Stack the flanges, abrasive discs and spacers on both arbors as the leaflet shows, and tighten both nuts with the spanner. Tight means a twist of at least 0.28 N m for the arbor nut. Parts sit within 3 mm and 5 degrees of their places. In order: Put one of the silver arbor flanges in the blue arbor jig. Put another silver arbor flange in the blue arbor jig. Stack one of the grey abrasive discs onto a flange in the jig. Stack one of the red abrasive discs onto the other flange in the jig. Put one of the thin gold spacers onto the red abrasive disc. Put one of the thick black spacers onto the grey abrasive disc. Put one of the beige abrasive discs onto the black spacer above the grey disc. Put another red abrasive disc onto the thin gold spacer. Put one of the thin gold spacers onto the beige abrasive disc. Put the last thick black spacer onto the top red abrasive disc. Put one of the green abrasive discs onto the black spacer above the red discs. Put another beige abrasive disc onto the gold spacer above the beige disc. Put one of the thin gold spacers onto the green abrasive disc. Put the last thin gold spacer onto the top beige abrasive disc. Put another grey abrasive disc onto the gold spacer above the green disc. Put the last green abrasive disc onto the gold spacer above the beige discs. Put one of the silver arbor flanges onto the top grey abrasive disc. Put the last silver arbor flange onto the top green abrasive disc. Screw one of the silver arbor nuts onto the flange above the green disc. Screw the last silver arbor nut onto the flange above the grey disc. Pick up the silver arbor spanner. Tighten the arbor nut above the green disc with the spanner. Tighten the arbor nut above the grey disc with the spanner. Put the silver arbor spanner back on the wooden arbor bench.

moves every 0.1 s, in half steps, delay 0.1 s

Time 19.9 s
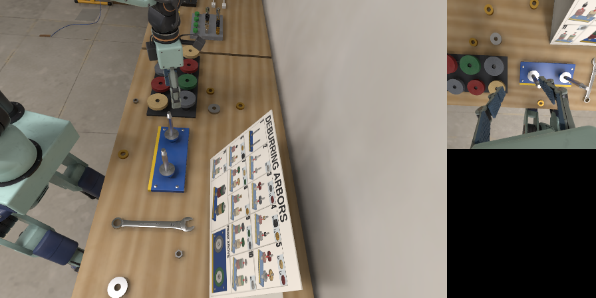C556 R474641399500600500539500408100e419539339

R513540585500464500500e567546534
R511548578501464499500e560546539
R510558568501464499500
R508566555501466499500
R506566537501472499500
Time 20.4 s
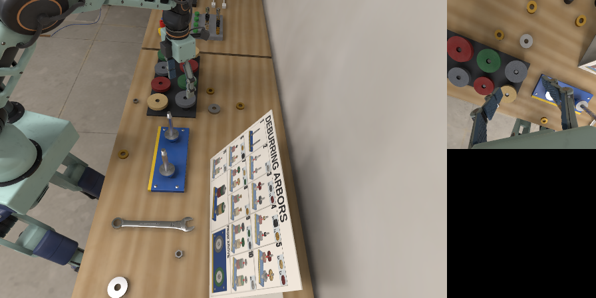C556 R477655419499600499567500426099e436553349

R503554520501480499500
R500530506
hold
R500500500501500499500
hold
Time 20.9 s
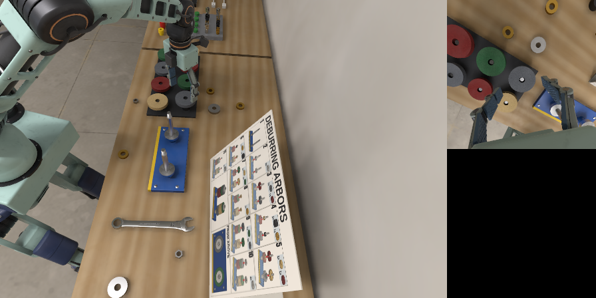C556 R478663421500600500574500432099e439557351

hold
hold
R504518501
R509536503
R509542503
R504534501
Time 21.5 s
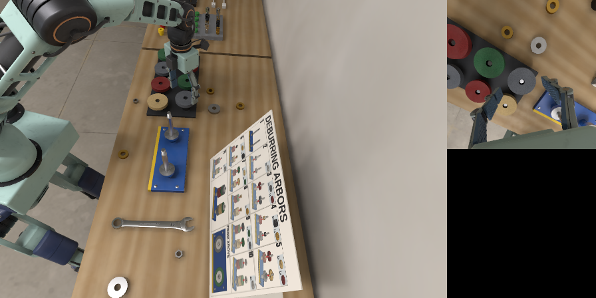C556 R479668422500600500574500432100e442559353

R501518499
R500506500
hold
R500500500500500500464
hold
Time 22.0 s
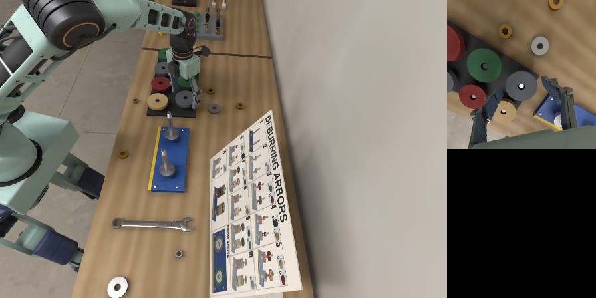C556 R479671422500600500574500432097e443560353

hold
hold
hold
hold
hold
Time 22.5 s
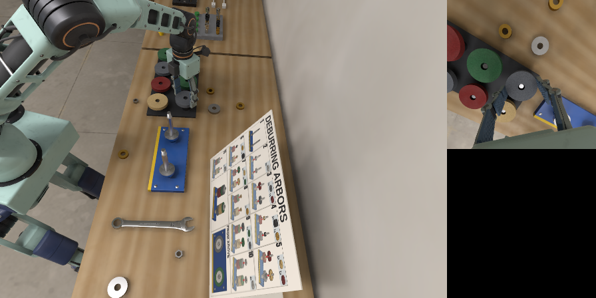C556 R479671422500600500574500432072e443560353

hold
R500472500
R500444497
R498418487
R498410473e471462464
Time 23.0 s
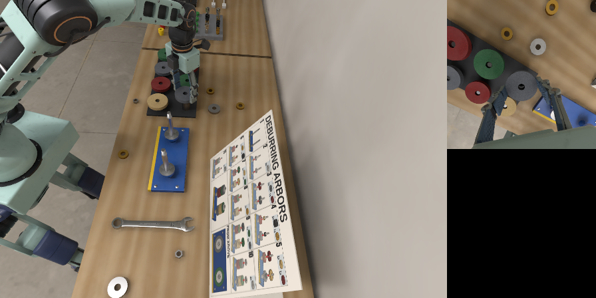C556 R479661421500600500574500432072e439556351

R495414453
R493428432
R491442417
R491456408
R493466404
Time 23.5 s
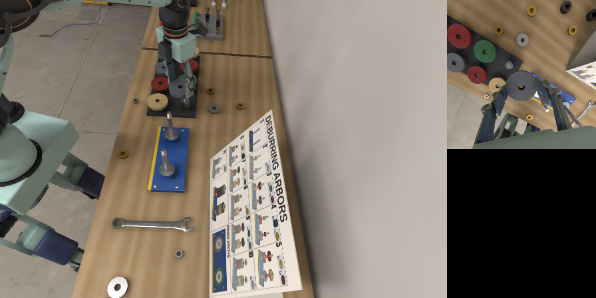C556 R477642402501600500574500432072e425543336

R493474401
R491482397
R490488396e440474461
R491492397e441478468
R491494400e444480480
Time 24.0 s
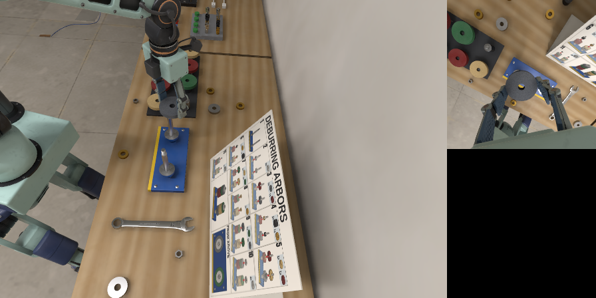C556 R474638374500600500574500432072e408535326

R493498415
R495500436
R498502465
hold
hold
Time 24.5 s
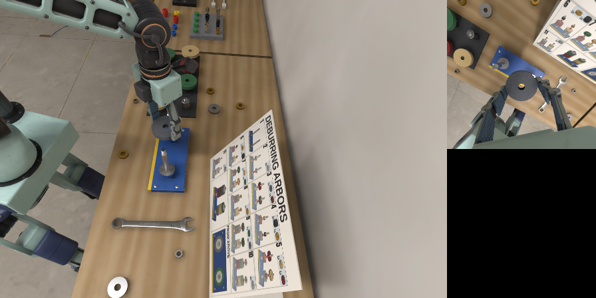C556 R473638360500600500574500432072e401532325

R500500500
hold
hold
hold
R498500473
R496504446
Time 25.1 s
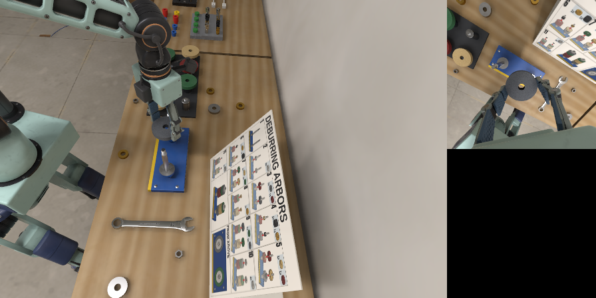C556 R473638360500600500574500432072e400532325

R495514439
R495526451
R497532472
R500532492
R501532501
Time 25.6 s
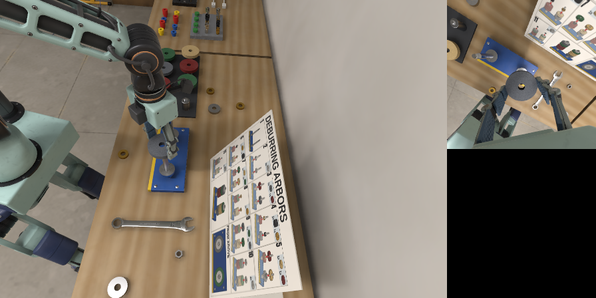C556 R471643348500600500574500432072e399532322

R500536500
R500542500
R500550500
R499564499
R499572499
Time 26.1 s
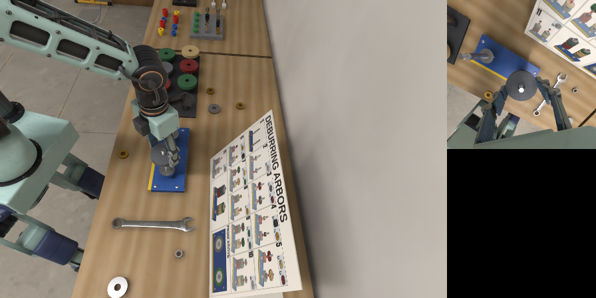C556 R472655348500600500574500432072e407535319

R499572499
R499564499e544524484
R499542499
R499524499
hold
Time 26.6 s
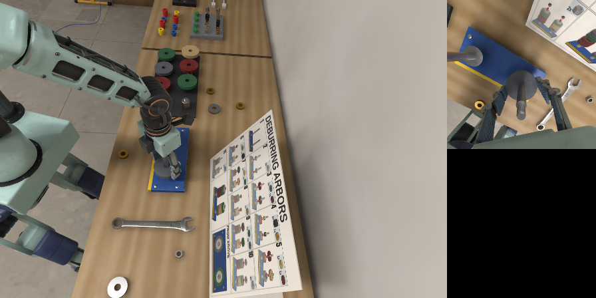C556 R472671348500600500574500432072e417541315

hold
R499502499500500500519
hold
hold
hold
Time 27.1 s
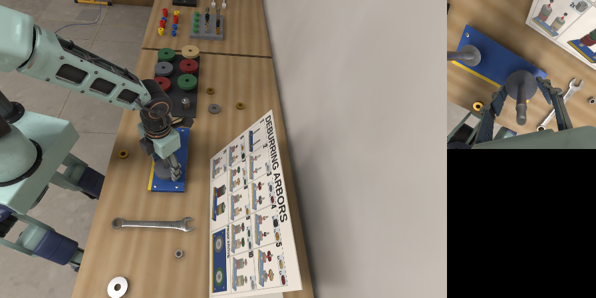C556 R471672348500600500574500432087e417541315

hold
hold
R500470500
R500438503
R499416513
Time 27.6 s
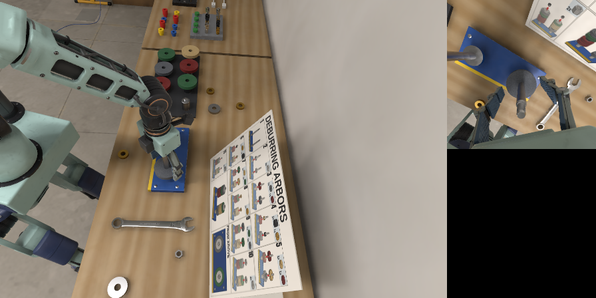C556 R471665348500600500574500432091e412538316

R495408526
R491408544
R487418562
R483434581
R480452592
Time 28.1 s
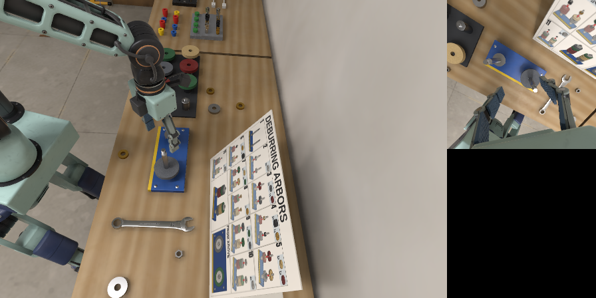C556 R469643361501600500573499432091e399532326

R478468601
R479482602
R478494604
R478502606501500501508e551518516
R479510605e557522522
